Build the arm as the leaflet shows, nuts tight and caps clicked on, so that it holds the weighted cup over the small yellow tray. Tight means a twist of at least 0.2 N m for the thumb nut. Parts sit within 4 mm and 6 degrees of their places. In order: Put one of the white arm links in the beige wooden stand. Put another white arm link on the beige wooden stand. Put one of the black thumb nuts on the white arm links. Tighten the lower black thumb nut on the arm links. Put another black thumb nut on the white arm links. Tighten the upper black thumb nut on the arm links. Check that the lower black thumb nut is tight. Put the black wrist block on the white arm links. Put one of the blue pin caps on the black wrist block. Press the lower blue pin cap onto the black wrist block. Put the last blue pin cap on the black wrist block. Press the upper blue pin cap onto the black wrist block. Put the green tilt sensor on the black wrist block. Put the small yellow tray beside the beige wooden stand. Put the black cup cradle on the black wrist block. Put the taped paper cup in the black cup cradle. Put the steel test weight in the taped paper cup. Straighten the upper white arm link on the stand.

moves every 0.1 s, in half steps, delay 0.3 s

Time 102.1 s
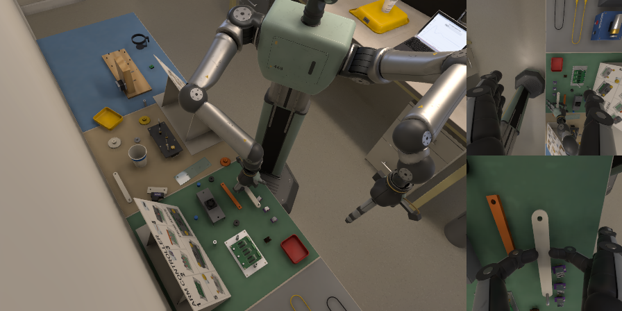C558 R542817410500600500583500556014t500482628i523588640m500514630r477588641e484708438 L619709344500600500413499450126t500576645i523426647m500426647r477426647e659632409

R499454502
R499464502
R499486504
hold
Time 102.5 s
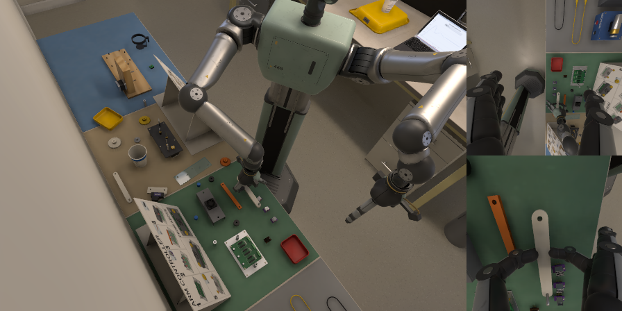C558 R542815410500600500583500556014t500482628i523588640m500514630r477588641e484707437 L619709344500600500413499450126t500576645i523426647m500426647r477426647e659632409

hold
hold
R506498505500502497500
R527490508499504494500e505496496
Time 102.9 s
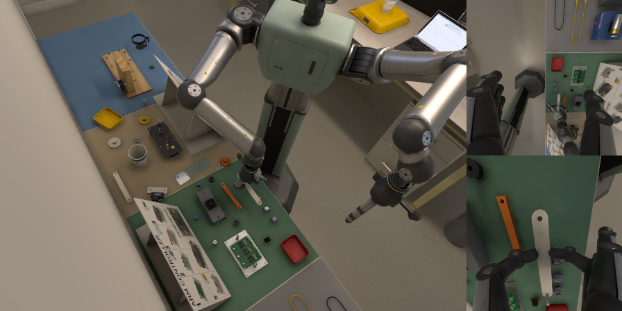C558 R542811410500600500583500556014t500482628i523588640m500514630r477588641e483704437 L619709344500600500413499450126t500576645i523426647m500426647r477426647e659632409

R557478514500506487500e515492491
R591460520499508479500e515492491
R623436527499508469500e512486491
R642406529499504456500e505476494
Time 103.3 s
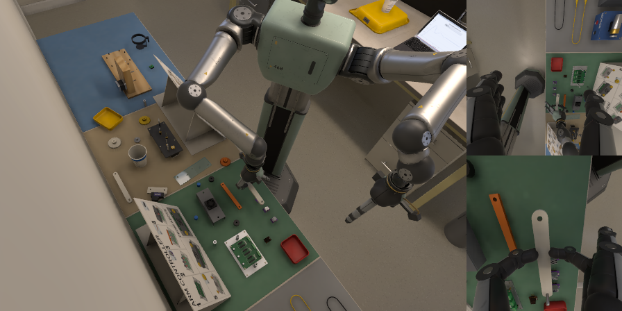C558 R546810411503600500584497554014t500482628i523588640m500514630r477588641e483704437 L619709344500600500413500450126t500576645i523426647m500426647r477426647e659632409

R648370531497496442500e478468506
R642334536498484428500e450474522
R616316536501474420500e435488536
R578324533504470422500e438498538
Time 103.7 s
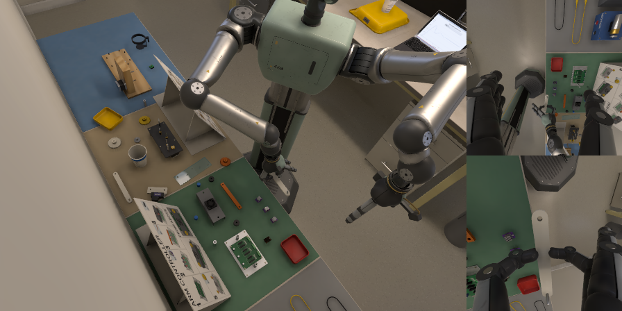C558 R570797415524597498584480551014t500482628i523588640m500514630r477588641e486700435 L620709344500600500413499450126t500576645i523426647m500426647r477426647e659632409

R551338529507468429500e446504537
R529358528509466439500e465510526
R515368529512466446500e477516520
R506372532515466451500e485516516
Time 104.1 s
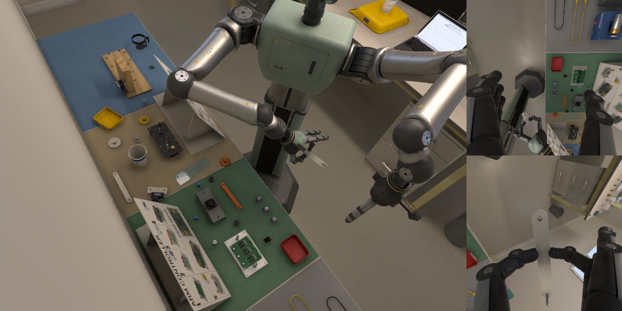C558 R598755424575566509547438562014t500482628i523588640m500514630r477588641e475696441 L619709344500600500413499450126t500576645i523426647m500426647r477426647e659632409

R493376535517468455500t500513493i500499501m500478485e489512511
R481380538517468458500e490512510
R468380541518466461500e493516510
R461388544518466466500i500501499e497520508
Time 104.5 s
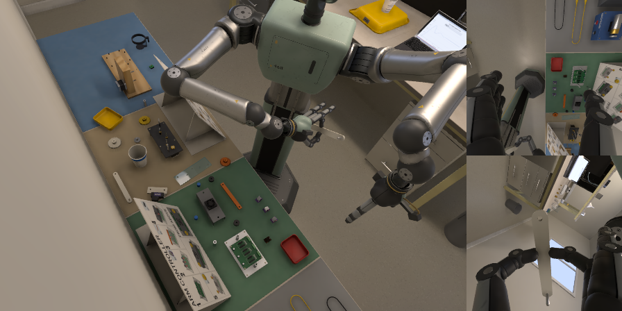C558 R601726430588533534505421562014t500482628i523588640m500514630r477588641e469698445 L619709344500600500413499450126t500576645i523426647m500426647r477426647e659631409

R455396546520468470500e494524511
R449408547520470475500e492528514
R450426542516474479500e493528512
R458444535511480486500e494526511
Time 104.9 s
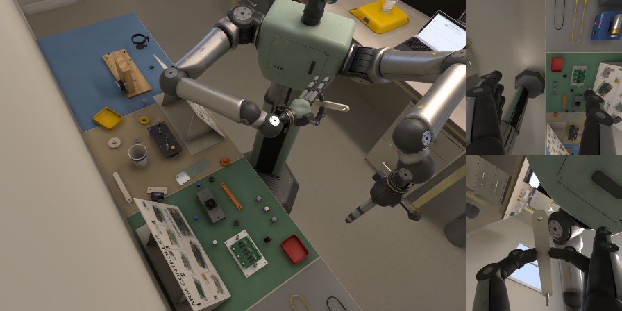C558 R595701440582504557470417548014t500482628i523586642m500514630r477588641e468700447 L619709344500600500413499450126t500576645i523426647m500426647r477426647e659632409

R469464524507486490500e497518508
R482482514e499512504
R492494507502498497500e502510501
R499498504501498498500
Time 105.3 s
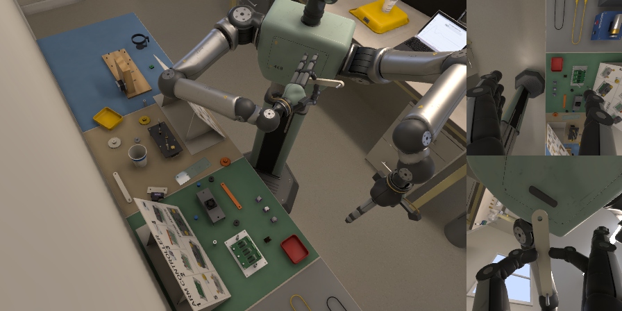C558 R585686448571488570454418533014t500482628i523585643m500514630r477588641e466705450 L619709344500600500413499450126t500576645i523426647m500426647r477426647e659632409

hold
hold
hold
R498494503500502497500
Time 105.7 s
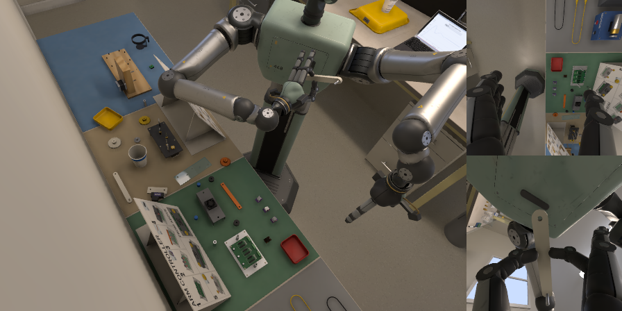C558 R583685449569486571451418530014t500482628i523585643m500514630r477588641e465707450 L619709344500600500413499450126t500576645i523426647m500426647r477426647e659632409

R494488501498502493500e495496504
R490478500496504489500e492488504
R487468500494506485500e484488511
R482458504493508480500e482490514
R475450503493508477500e482486514
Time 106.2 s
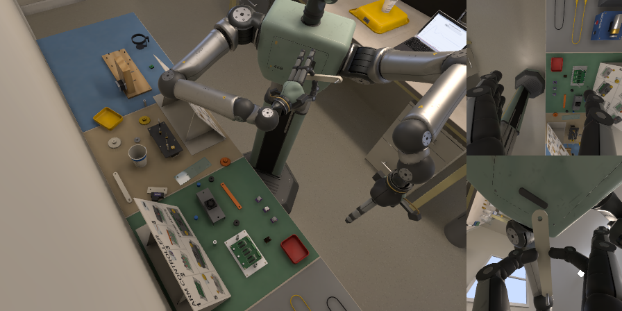C558 R583684448569484571450419531014t500482628i523585643m500514630r477588641e465707451 L619709344500600500413499450126t500576645i523426647m500426647r477426647e659632409

R468444506491508473500e481484515
R461442511490508470500e479484517
R455442513489508469500e483486519
R448442518489506469500e480490520
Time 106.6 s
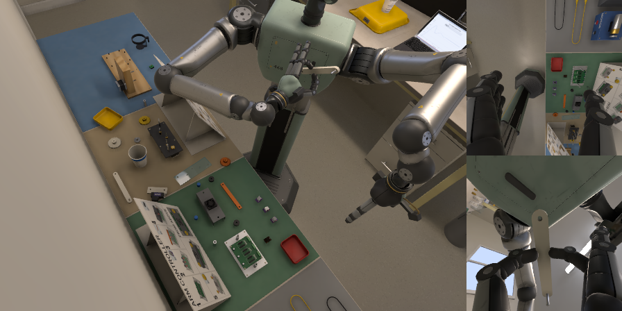C558 R580675448570478568441429538014t500482628i523585643m500514630r477588641e462703453 L619709344500600500413499450126t500576645i523426647m500426647r477426647e659632409

R446446521490504470500e484488518
R446452524490504470500e487490517
R448456525491502473500e489494514
R453466525491500475500e491494508
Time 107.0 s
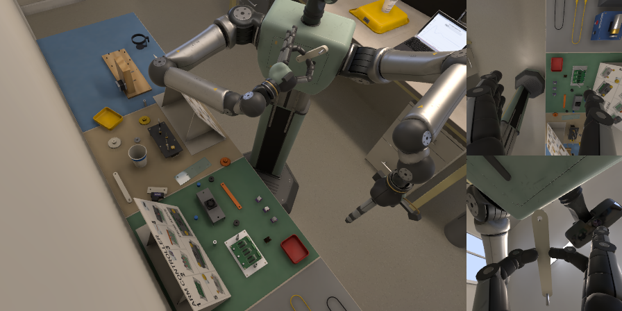C558 R570662450568469566430447547014t500482628i523585643m500514630r477588641e457699457 L619709344500600500413499450126t500576645i523426647m500426647r477426647e659632409

R460474522493500480500e494496508
R472482516495500486500e496500505
R483488512497500490500e502502501
hold
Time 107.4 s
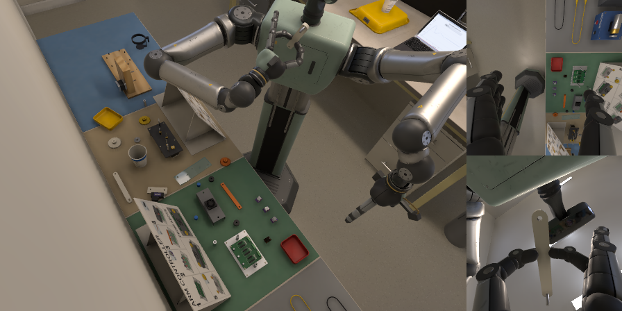C558 R558653454563460567422465552014t500482628i523585643m500514630r477588641e453695462 L619709344500600500413499450126t500576645i523426647m500426647r477426647e659632409

R499498504
hold
hold
hold
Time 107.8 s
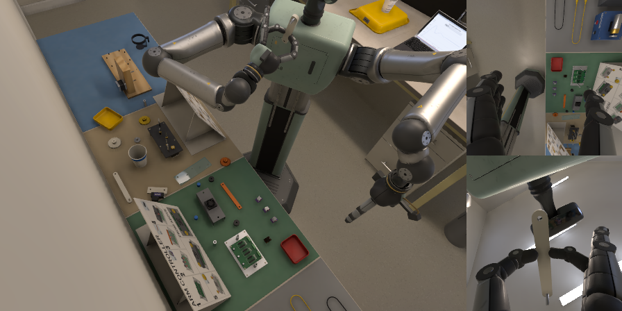C558 R554650456560457568420472553014t500482628i523585643m500514630r477588641e452694463 L619709344500600500413500450126t500576645i523426647m500426647r477426647e659632409

hold
R501500506
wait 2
R451510515505506496500
R401522527510512493500
R377528532512516491500e443542620
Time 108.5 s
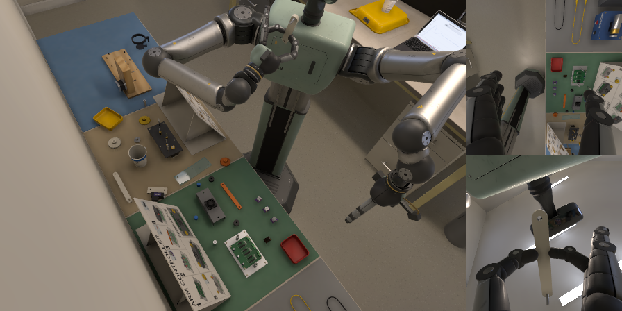C558 R554650457560457568420472553014t500482628i523585643m500514630r477588641e452694463 L619709344500600500413500450126t500576645i523426647m500426647r477426647e659632409

R373526531513518490500e457538621
R379524526513520490500e474552619
R387522519513522490500e487554611
R403516511513522490500e496544593
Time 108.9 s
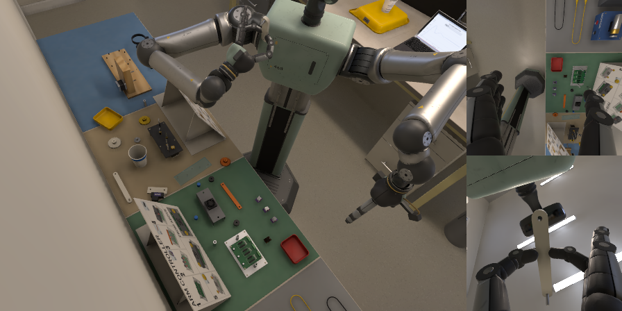C558 R534655461564449558424472559014t500482628i523585643m500514630r477588641e443701481 L619709344500600500413499450126t500576645i523426647m500426647r477426647e659632409

R418512508512520491500e501528571
R425510505512520491500e506528560
R425506505510520490500e510534563
R428504502511522489500e514536557
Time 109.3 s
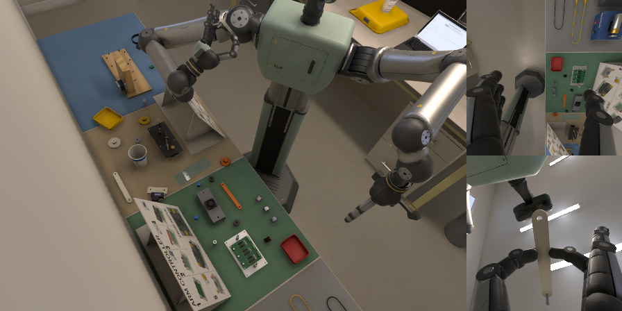C558 R511659464569440541433470568014t500482628i523585643m500514630r477588641e439709507 L619709344500600500413499450126t500576645i523426647m500426647r477426647e659632409

R430504502511524489500e516532558
R430504502511526489500e518526559
R430504502511530489500e516514561
R430504502513532487500e516504561
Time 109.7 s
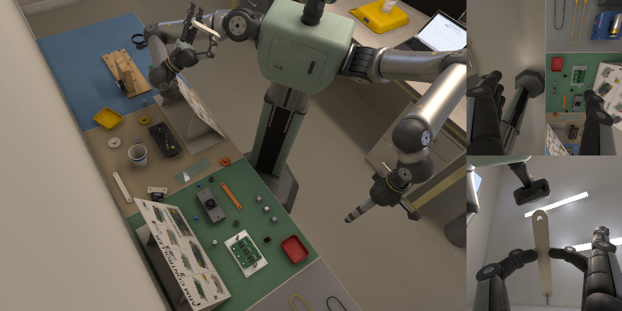C558 R495660464570432523444468576014t500482628i523585643m500514630r477588641e441714521 L619709344500600500413500450126t500576645i523426647m500426647r477426647e659632409

R430502502513532487500e516498561
R438502505513530487500e516492558
R448506508511528486500t500512494m500478484e517492556
R454506510510528487500e521496554
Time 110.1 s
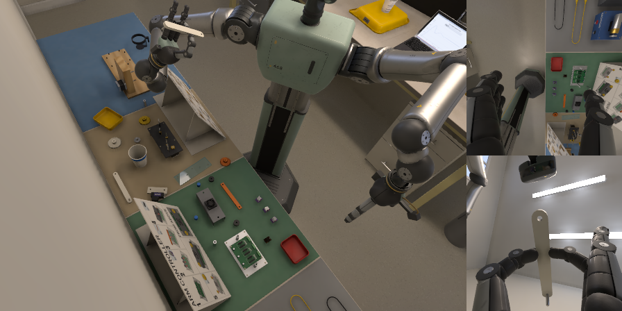C558 R479661463567426501459464584014t500482628i523585643m500514630r477588641e444715536 L619709344500600500413500450126t500576645i523426647m500426647r477426647e659632409

R457504510510528490500e530510556
R453504512511528489500e539522558
R438514525516538482500e571542585
R421526543521550476500e604548608
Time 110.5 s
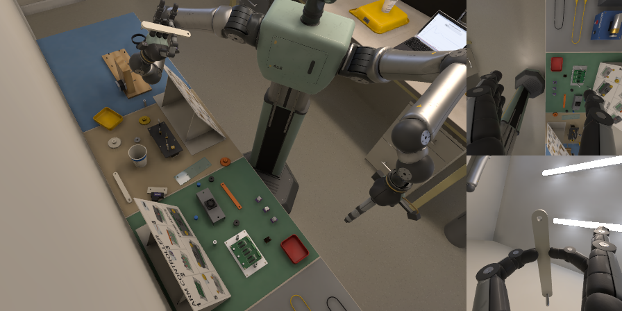C558 R467663464559421481474460588014t500482628i523585643m500514630r477588641e448713548 L619709344500600500413500450126t500576645i523426647m500426647r477426647e659632409

R415540561525554474500e630550613
R422550571527550475500e639544595
R429560579526546477500e642542574
R439562579524540478500e635540551
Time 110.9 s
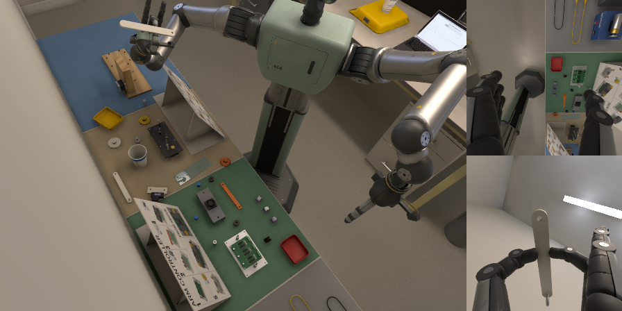C558 R454666468541419459492452587014t500482628i523585643m500514630r477588641e463721567 L619709344500600500413500450126t500576645i523426647m500426647r477426647e659632408

R446566580523534480500e628540530
R449570582522532481500e617536515
R454574586521528483500e603534501
R458576587519524485500e586532493
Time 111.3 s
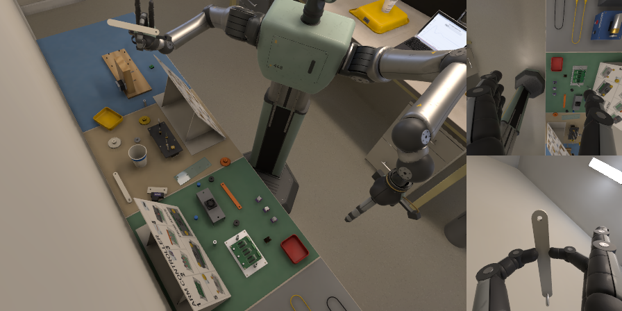C558 R436680486505426433512434574014t500482628i523585643m500514630r477588641e493730583 L619709345500600500413499450126t500576645i523426647m500426647r477426647e658632408

R463576585518524486500e568518494
R465578582520522487500e550498503
R467582583520520487500e540490508
R468582581519518489500e527484511
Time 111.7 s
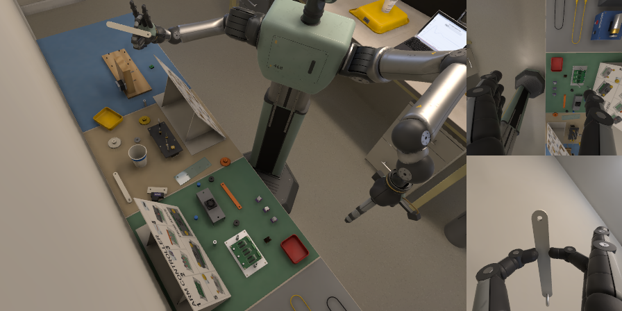C558 R425697503482438424517422560014t500482628i523585643m500514630r477588641e516738584 L619709344500600500413500450126t500576645i523426647m500426647r477426647e658632408

R469584580519518489500
R472586579520518490500
R473588578519518492500
R475588574519518492500
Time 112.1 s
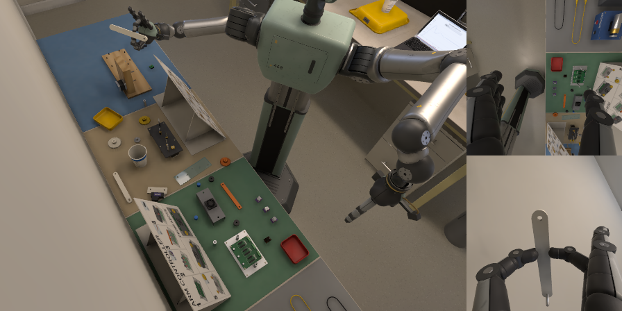C558 R417716521465451420518413545014t500482628i523585643m500514630r477588641e525737585 L619709344500600500413500450126t500576645i523426647m500426647r477426647e658632408

R477590573520518493500
R479588570519516495500
R483586565518516493500
R485582559516514495500
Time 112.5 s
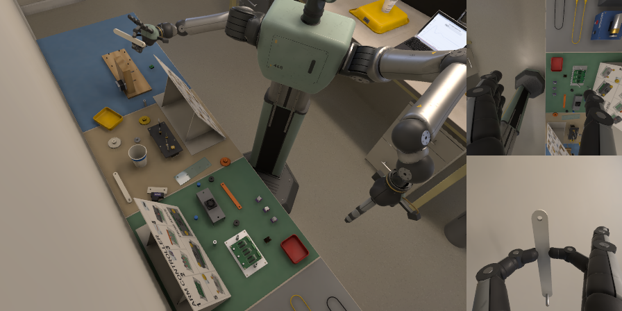C558 R412733535453464420517407532014t500482628i523585643m500514630r477588641e526732588 L619709344500600500413500450126t500576645i523426647m500426647r477426647e658632408

R485578552517514498500
R486576547517514498500
R489582547517516498500
R489594550520518497500
